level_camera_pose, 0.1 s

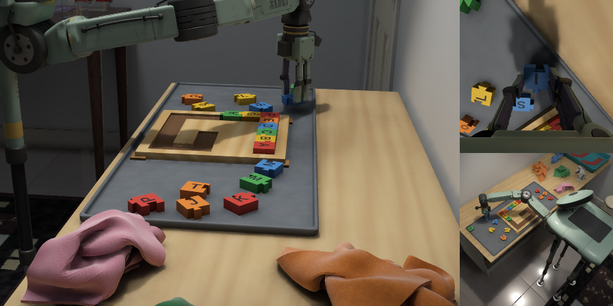R 167 464 1744, 0 100 0, 63 0 -77, 42. Base. Camera 517, 0 34 94, 100 -1 0
R542616686500600500563500423042 B500500500

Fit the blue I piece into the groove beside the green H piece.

R541610685500600500563500423034
